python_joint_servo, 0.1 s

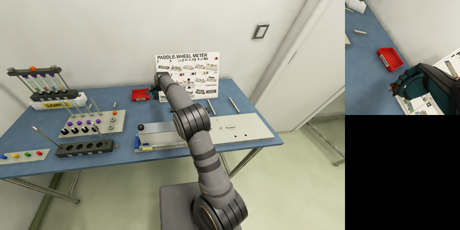R joints -24 40 -14 65 16 35 -10, 652 179 96, 6 2 -100, 96 29 6, 5, tips 12 31 104, 21 48 105, 6 47 105. Torso joints 475. Base. Head -7 47. Camera 19 150 597, 68 -8 -73, -12 -99 0
arm.servo_j([-0.411, 0.702, -0.240, 1.143, 0.278, 0.616, -0.177])
arm.gripper.move(0.005)
arm.move_thumb(0.012, 0.031, 0.104)
arm.move_index(0.021, 0.048, 0.105)
arm.move_middle(0.006, 0.047, 0.105)
torso.move(0.475)
base.move(0.000, 0.000, 0.000)
head.move(-0.119, 0.822)

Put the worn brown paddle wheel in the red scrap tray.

arm.servo_j([-0.443, 0.834, -0.269, 0.940, 0.259, 0.670, -0.090])
arm.gripper.move(0.000)
arm.move_thumb(0.012, 0.038, 0.102)
arm.move_index(0.019, 0.044, 0.103)
arm.move_middle(0.005, 0.044, 0.103)
